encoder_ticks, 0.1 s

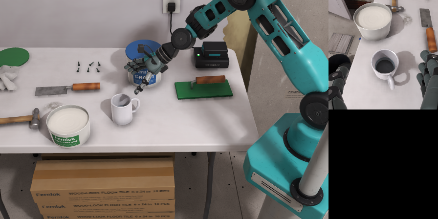R joints -1 48 101 -39 -2 42, 606 194 931, 42 63 -65, 84 -54 3, 103, tips 0 -60 121, 19 58 123, 0 58 123, -19 58 124. Camera -166 900 1798, 48 -54 -70, -73 -68 3
2042,2596,3203,1610,2022,2529,103,0,-60,121,19,58,123,0,58,123,-19,58,124

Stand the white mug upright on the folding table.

done
